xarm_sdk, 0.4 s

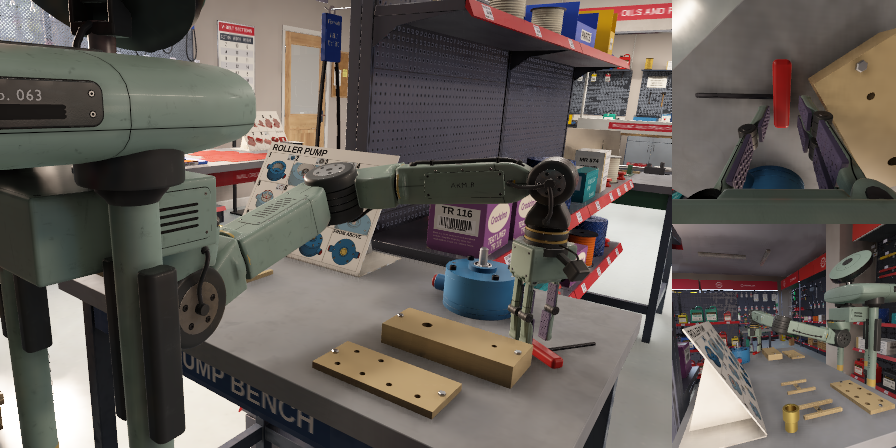R 669 -347 40, 1 0 -100, -83 56 -1, 35. Base. Camera -161 -561 399, 78 58 -24, 61 -79 3
arm.set_servo_cartesian([668.7, -347.3, 39.6, -179.6, 0.0, -124.0])
arm.set_gripper_position(249)
base.move(0.0, 0.0, 0.0)

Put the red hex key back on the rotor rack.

arm.set_servo_cartesian([671.5, -350.1, 30.8, -179.6, 0.1, -124.5])
